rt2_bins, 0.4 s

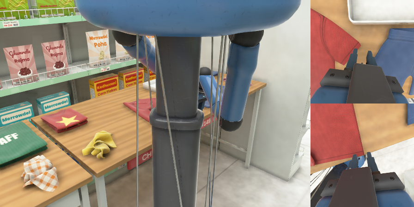R 417 -58 848, 11 11 -99, 69 -72 0, 30. L 708 94 848, 15 14 -98, 69 -72 0, 30. Base. Camera -890 -82 1454, 90 18 -40, 19 -98 -1

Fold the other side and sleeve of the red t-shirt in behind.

0 129 130 126 127 128 129 174 128 131 126 128 129 129 174 128 128 128
